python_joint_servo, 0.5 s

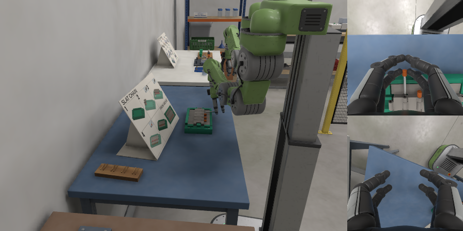R joints 76 14 75 25 117 152 -80, 206 -686 164, 0 0 -100, -51 86 0, 64, tips 18 -40 147, 18 40 147, -18 40 147, -18 -40 147. L joints -69 21 46 36 142 135 117, 223 -308 51, -22 -2 -98, -9 100 0, 0, tips 18 6 146, 18 -7 146, -18 -13 147, -18 11 147. Torso joints 728. Base. Camera 149 1077 672, 22 -88 -43, -97 -23 -2
right.servo_j([1.321, 0.240, 1.317, 0.441, 2.034, 2.659, -1.393])
right.gripper.move(0.064)
right.move_thumb(0.018, -0.040, 0.147)
right.move_index(0.018, 0.040, 0.147)
right.move_middle(-0.018, 0.040, 0.147)
right.move_ring(-0.018, -0.040, 0.147)
left.servo_j([-1.196, 0.368, 0.804, 0.624, 2.486, 2.348, 2.036])
left.gripper.move(0.000)
left.move_thumb(0.018, 0.006, 0.146)
left.move_index(0.018, -0.007, 0.146)
left.move_middle(-0.018, -0.013, 0.147)
left.move_ring(-0.018, 0.011, 0.147)
torso.move(0.728)
base.move(0.000, 0.000, 0.000)

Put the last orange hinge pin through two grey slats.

right.servo_j([1.321, 0.241, 1.316, 0.441, 2.034, 2.658, -1.392])
left.servo_j([-1.174, 0.381, 0.794, 0.617, 2.495, 2.344, 2.018])
left.move_thumb(0.018, 0.004, 0.145)
left.move_index(0.018, -0.004, 0.144)
left.move_middle(-0.018, -0.006, 0.145)
left.move_ring(-0.018, 0.004, 0.145)
